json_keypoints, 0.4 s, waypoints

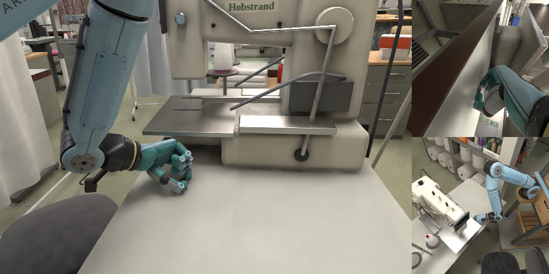R 724 89 3, 52 -63 -58, 77 64 0, 7, tips 17 30 106, 18 61 107, 6 44 72, -10 40 64, -21 39 57. Camera 436 -364 361, 54 73 -42, 80 -61 -3
{"arm": {"points": [661.3, 164.2, 72.3, 713.7, 80.1, 3.2, 734.4, 97.4, 3.2], "thumb": [17.2, 30.3, 106.1], "index": [18.2, 61.1, 107.4], "middle": [6.1, 43.7, 71.6], "ring": [-9.6, 40.4, 63.6], "little": [-21.0, 38.9, 57.2]}}

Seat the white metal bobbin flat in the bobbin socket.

{"arm": {"points": [658.2, 168.2, 74.7, 711.3, 85.4, 5.1, 728.9, 99.8, 5.1], "thumb": [18.2, 32.5, 105.1], "index": [18.9, 56.2, 105.8], "middle": [6.2, 43.7, 66.8], "ring": [-9.6, 40.4, 58.7], "little": [-20.8, 39.7, 53.5]}}
